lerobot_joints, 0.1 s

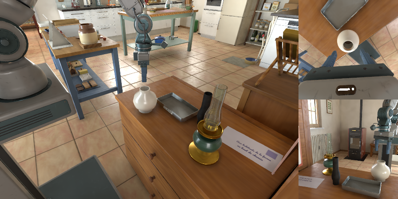R joints -11 39 -26 116 31 33 3, 505 -81 200, 0 0 -100, -64 -76 0, 75. Torso joints 590. Camera 95 -625 533, 51 64 -57, 77 -63 -1
{"j1.pos": -10.6, "j2.pos": 38.6, "j3.pos": -26.0, "j4.pos": 115.6, "j5.pos": 30.7, "j6.pos": 32.9, "j7.pos": 3.3, "grip.pos": 68, "t1.pos": 590.0}

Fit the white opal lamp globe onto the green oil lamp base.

{"j1.pos": -8.8, "j2.pos": 41.3, "j3.pos": -23.4, "j4.pos": 115.7, "j5.pos": 32.7, "j6.pos": 29.6, "j7.pos": 1.7, "grip.pos": 68, "t1.pos": 590.0}
